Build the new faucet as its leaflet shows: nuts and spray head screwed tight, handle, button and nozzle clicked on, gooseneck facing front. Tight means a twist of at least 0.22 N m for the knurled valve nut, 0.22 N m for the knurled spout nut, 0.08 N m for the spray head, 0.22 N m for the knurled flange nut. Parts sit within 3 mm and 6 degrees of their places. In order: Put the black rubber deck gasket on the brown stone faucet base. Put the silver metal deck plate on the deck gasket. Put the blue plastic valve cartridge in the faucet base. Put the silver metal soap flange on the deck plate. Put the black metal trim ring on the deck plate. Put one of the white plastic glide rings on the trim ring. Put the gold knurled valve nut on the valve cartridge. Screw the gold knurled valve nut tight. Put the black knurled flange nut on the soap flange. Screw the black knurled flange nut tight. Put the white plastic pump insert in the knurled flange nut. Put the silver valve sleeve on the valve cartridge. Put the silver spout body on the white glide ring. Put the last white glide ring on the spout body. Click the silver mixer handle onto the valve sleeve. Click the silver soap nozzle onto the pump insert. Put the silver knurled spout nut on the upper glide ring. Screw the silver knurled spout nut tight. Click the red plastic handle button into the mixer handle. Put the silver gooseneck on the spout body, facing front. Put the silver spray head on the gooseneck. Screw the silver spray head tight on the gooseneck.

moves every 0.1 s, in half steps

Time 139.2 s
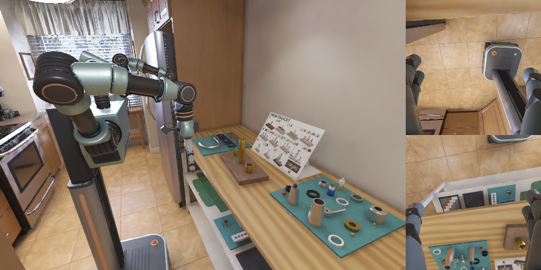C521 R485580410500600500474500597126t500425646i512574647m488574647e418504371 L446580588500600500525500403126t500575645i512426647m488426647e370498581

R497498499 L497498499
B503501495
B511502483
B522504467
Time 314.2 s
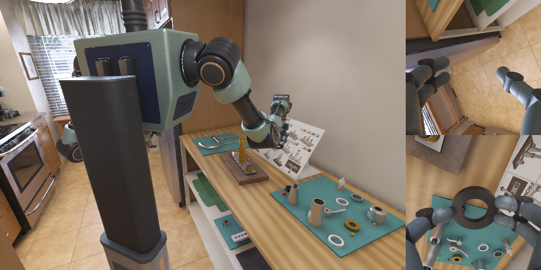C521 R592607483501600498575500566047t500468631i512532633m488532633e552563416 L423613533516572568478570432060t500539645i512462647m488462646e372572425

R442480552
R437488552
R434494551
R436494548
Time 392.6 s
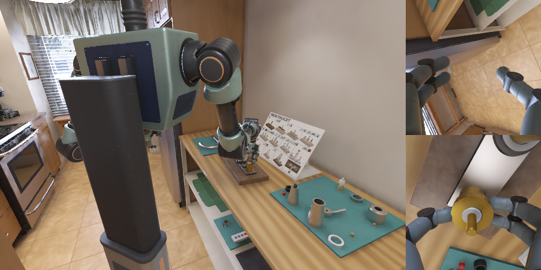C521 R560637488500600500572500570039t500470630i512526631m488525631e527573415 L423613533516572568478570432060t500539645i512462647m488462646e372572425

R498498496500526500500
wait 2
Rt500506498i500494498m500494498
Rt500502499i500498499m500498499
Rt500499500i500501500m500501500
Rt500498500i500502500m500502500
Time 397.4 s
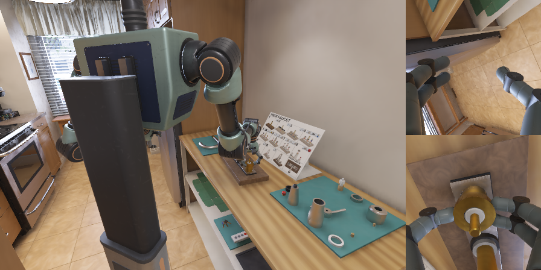C521 R560637488500600500400500492039t500472630i512528630m488527630e527572416 L423613533516572568478570432060t500539645i512462647m488462646e372572425

R497496499500612500500t500508497m500494498
R497496499500612500500
R497496499500612500500
R497496499502610499500
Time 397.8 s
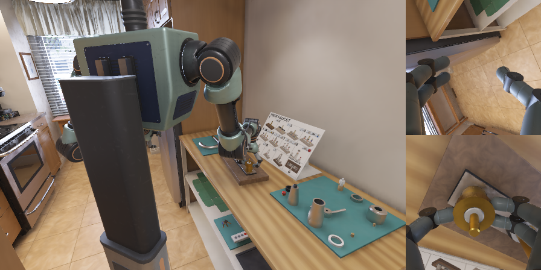C521 R559637488500600500431500572039t500472630i512527630m488527630e527572416 L423613533516572568478570432060t500539645i512462647m488462646e372572425

R498496501502612499500
R498498501500612500500
R498498501500610500500
R500498500500612500500
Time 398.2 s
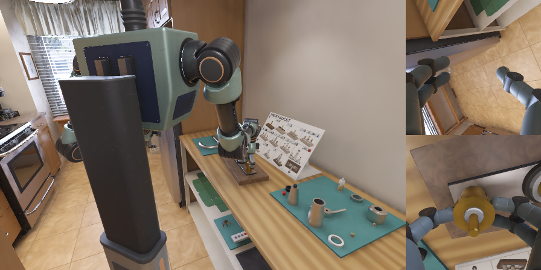C521 R559637488500600500504500600039t500472630i512527630m488527630e527573416 L423613533516572568478570432060t500539645i512462647m488462646e372572425

R500498500500610500500
R500498500500612500500
R500498500500604500500
R500498500500566500500
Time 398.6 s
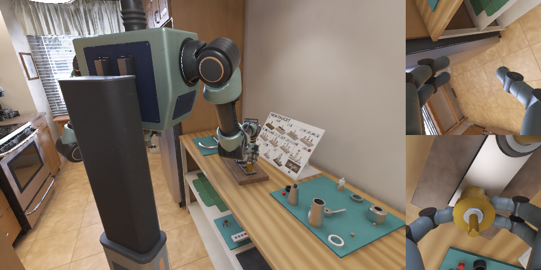C521 R559637488500600500571500570039t500472630i512527630m488527630e526573415 L423613533516572568478570432060t500539645i512462647m488462646e372572425

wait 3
Rt500504499i500497499m500497499
Rt500501500i500499500m500499500
Rt500498500i500502500m500502500
Rt500497500i500503500m500503500
Rt500497500i500504500m500504500
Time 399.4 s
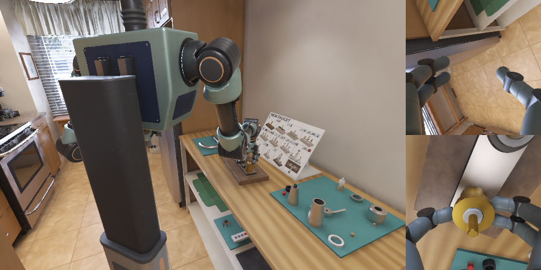C521 R559637488500600500575500567042t500469630i512528631m488528630e527573416 L423613533516572568478570432060t500539645i512462647m488462646e372572425

Rt500496501i500505503m500505503
Rt500496503
Rt500497502i500503502
R500498496500476500500t500499501
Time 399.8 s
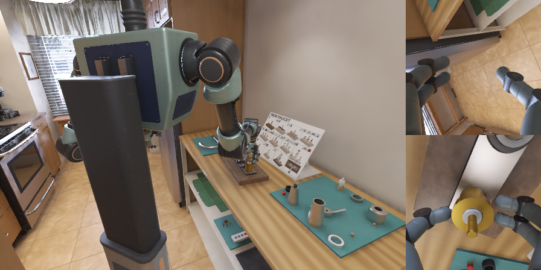C521 R559637488500600500574500567052t500465632i512533633m488533633e527572416 L423613533516572568478570432060t500539645i512462647m488462646e372572425

R501498497500434500500
R499498498500402500500
R499498498500392500500
R499498498500388500500
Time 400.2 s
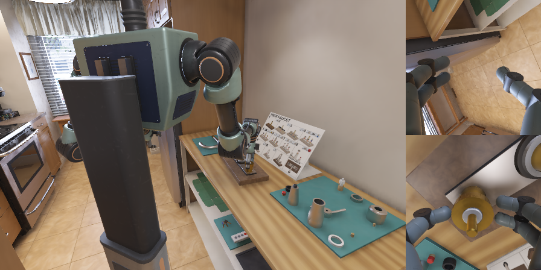C521 R559637488500600500524500597052t500465632i512534633m488534633e527572416 L423613533516572568478570432060t500539645i512462647m488462646e372572425

R501500497500390500500
R501500497500390500500
R499498498500390500500
R499496498501388502500
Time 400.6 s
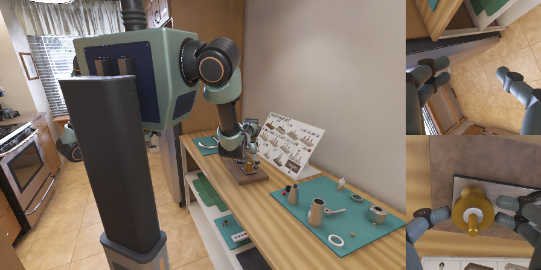C521 R559637488500600500456500590052t500465632i512534633m488534633e527572416 L423613533516572568478570432060t500539645i512462647m488462646e372572425

R499498498501388502500
R500498496500390500500
R499498498502390499500
R499498498500388500500
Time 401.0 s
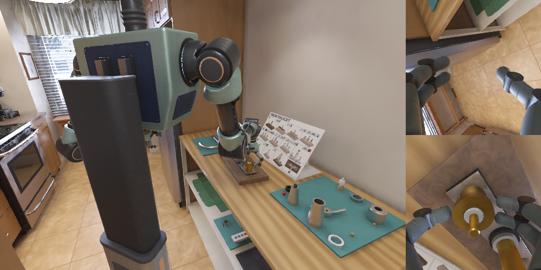C521 R559637488500600500405500530052t500465632i512534633m488534633e527572416 L423613533516572568478570432060t500539645i512462647m488462646e372572425

R499498498500390500500
R499498498500390500500
R499498498500388500500
R499498498500414500500
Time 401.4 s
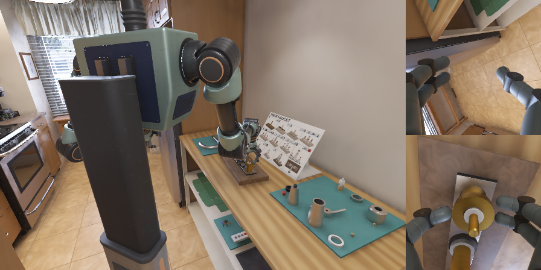C521 R559637488500600500412500453052t500465632i512534633m488534633e527572416 L423613533516572568478570432060t500539645i512462647m488462646e372572425

R499498498500458500500
R499498498502488499500
hold
hold
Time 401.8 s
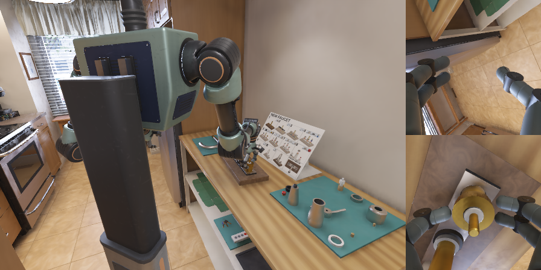C521 R559637488500600500429500429052t500465632i512534633m488534633e526572416 L423613533516572568478570432060t500539645i512462647m488462646e372572425

Rt500506497i500495497m500495497
hold
R501498497
Rt500499500i500495499m500496499
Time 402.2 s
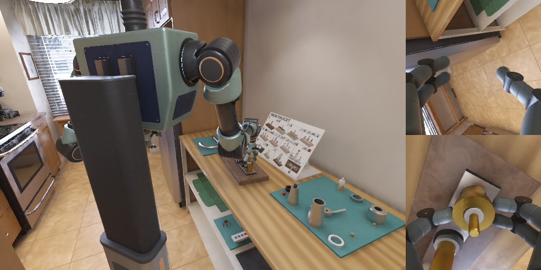C521 R559637488500600500429500429043t500470630i512529630m488529630e526572416 L423613533516572568478570432060t500539645i512462647m488462646e372572425

Rt500496501i500495500m500495500
Ri500495500
R499498498500524500500t500499500i500499500m500499500
R501498497500566500500t500504499i500498499m500498499
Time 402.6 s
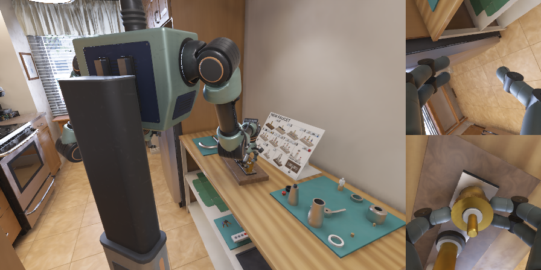C521 R559637488500600500425500434043t500466631i512526631m488526631e526573416 L423613533516572568478570432060t500539645i512462647m488462646e372572425

R500498500500598500500t500508498i500496498m500496498
R500500500500610500500t500508498i500495498m500495498
R500500500500610500500t500509497i500492498m500491498
R500498500500612500500
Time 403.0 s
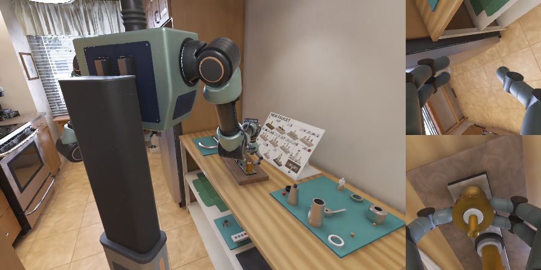C521 R559637488500600500401500511039t500470630i512525630m488526630e527572416 L423613533516572568478570432060t500539645i512462647m488462646e372572425

R500498500500610500500t500508497m500491498
R500498500500612500500
R502498499500612500500m500492497
R502498499500610500500
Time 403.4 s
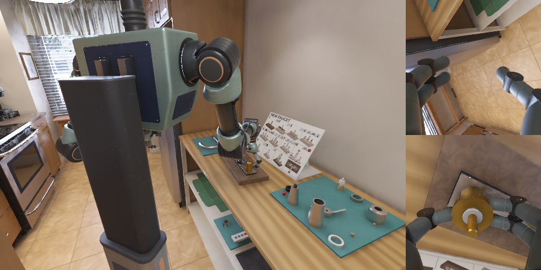C521 R559637488500600500440500580039t500469630i512525630m488525631e527572416 L423613533516572568478570432060t500539645i512462647m488462646e372572425

R501498497500610500500
R501498497500612500500
R501500497500612500500
R501500497500612500500
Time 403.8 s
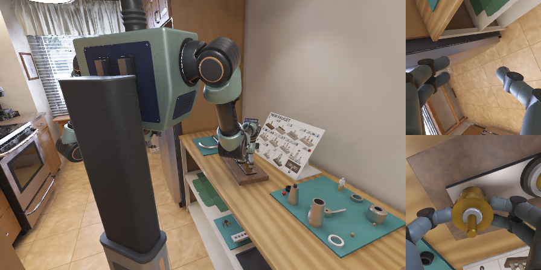C521 R559637488500600500505500600039t500469630i512525630m488525631e527572416 L423613533516572568478570432060t500539645i512462647m488462646e372572425

R500500496500610500500
R500500496500610500500
R498500496500588500500
R498500496500546500500
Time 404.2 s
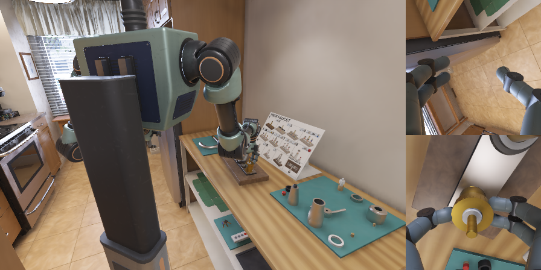C521 R559637488500600500574500568039t500470630i512525630m488525631e526573416 L423613533516572568478570432060t500539645i512462647m488462646e372572425

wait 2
R498498496500500500500t500506498i500495499m500494498
Rt500502499i500498499m500498499
Rt500499500i500501500m500501500
Rt500498500i500502500m500502500
Rt500497500i500503500m500503500
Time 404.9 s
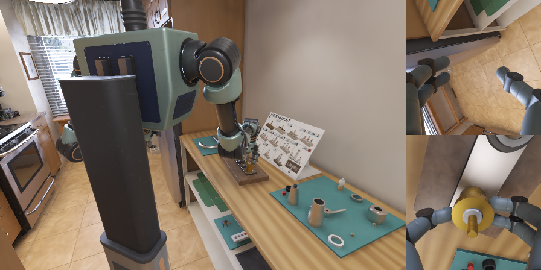C521 R559637488500600500575500566041t500468630i512526631m488527631e526573415 L423613533516572568478570432060t500539645i512462647m488462646e372572425

Rt500496502i500504500m500504500
Rt500496503i500508503m500507503
Rt500498502m500505503
Ri500504502m500503502
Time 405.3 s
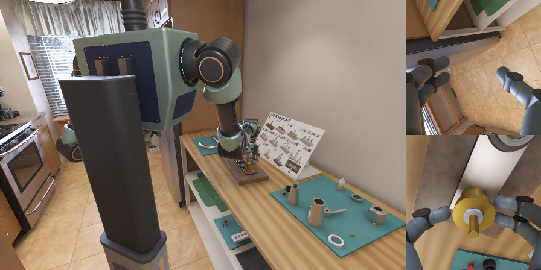C521 R559637488500600500575500566052t500464632i512533633m488533633e526573415 L423613533516572568478570432060t500539645i512462647m488462646e372572425

Rt500501500
R500498500500494500500
R499498498500456500500
R499498498500414500500
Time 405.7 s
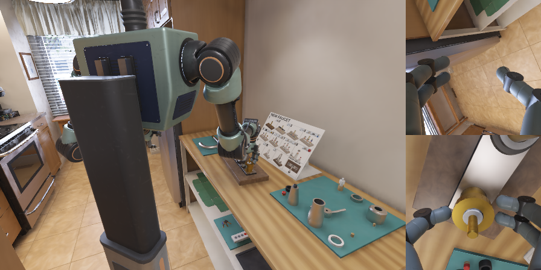C521 R559637488500600500566500575052t500465632i512534633m488534633e526573416 L423613533516572568478570432060t500539645i512462647m488462646e372572425

R501498497500394500500
R501498497500390500500
R501498497500392500500
R499498498500388500500
